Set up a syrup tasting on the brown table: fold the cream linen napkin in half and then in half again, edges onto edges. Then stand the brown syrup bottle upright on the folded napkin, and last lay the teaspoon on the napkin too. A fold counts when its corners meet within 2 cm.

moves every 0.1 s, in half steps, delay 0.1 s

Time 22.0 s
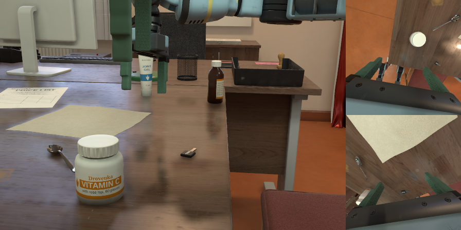C516 R485548468500597474560521577110e562497483 L489514373499600500512500599110e500473297

R472494524516506499500e471472487
R475492526516504499500e477476488
R478488525516504499500e477476488
R483486525516504499500e485478490
R485484524513504500500e487476491
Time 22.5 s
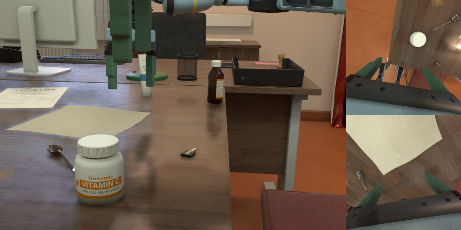C516 R477546475501599489564508577110e554490479 L489514373499600500512500599110e500473297

R487488520511504501500e490480493
R489488517509502500500e489484494
R494492512507502499500e494492495
R495494509504502500500e496494495
hold
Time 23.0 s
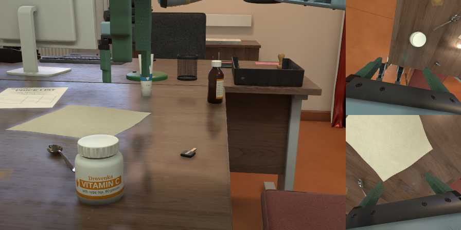C516 R474543480500600499566501575110e551486477 L489514373499600500512500599110e500473297

R499498502
hold
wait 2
R489532512500500500487
R478564525500500500473
R474578529500498500500
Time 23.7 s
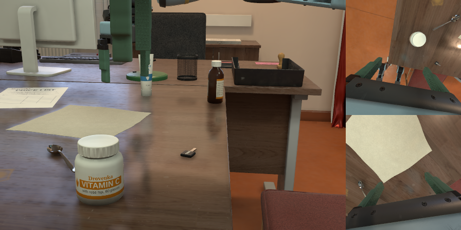C516 R473545482500600500566500575106e550486476 L489514373499600500512500599110e500472297

R472576528502498501479
R475574527
R478572525
R485560517
R492542507
